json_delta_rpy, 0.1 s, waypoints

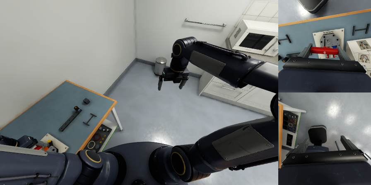R 394 -206 370, 0 0 -100, 0 -100 0, 110. L 162 531 182, -1 -1 -100, -73 68 0, 83. Base. Camera 47 -5 774, 62 -5 -78, -8 -100 0

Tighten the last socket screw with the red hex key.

{"right": {"position": {"x": 0.4, "y": 0.0, "z": 0.0}, "rotation": {"roll": 0.0, "pitch": -0.1, "yaw": 0.0}}, "left": {"position": {"x": -0.5, "y": 0.2, "z": 0.5}, "rotation": {"roll": 0.0, "pitch": 0.1, "yaw": 1.6}, "grip": 0.67}, "base": {"forward": 0.4, "left": -0.5, "turn_left": 0.1}}
